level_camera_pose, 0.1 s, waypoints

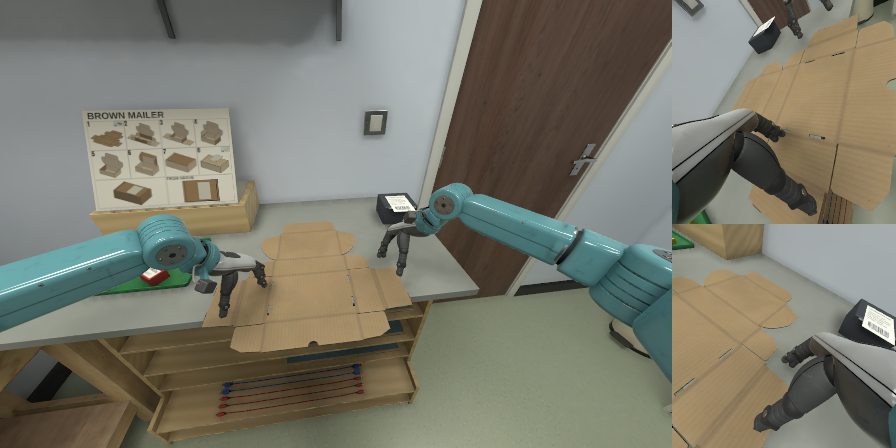R 145 420 442, -26 91 -32, -27 25 93, 86, tips 15 -3 125, 21 97 127, 4 100 126. L -212 428 337, -5 99 -12, -50 -13 -86, 96, tips 15 9 124, 21 -101 126, 4 -103 126. Base. Head -7 34. Camera 1350, 0 56 83, 100 0 0
R536605361474591468473525593086t500500500i500500500m500500500 L447607334495599488450487414096t500500500i500500500m500500500 B500500500 E500500

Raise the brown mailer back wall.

R535604363448576461479533592083t500500499i500503499m500497500 L461607328496600493425492434096t500502500i500496499m500498500 E503500
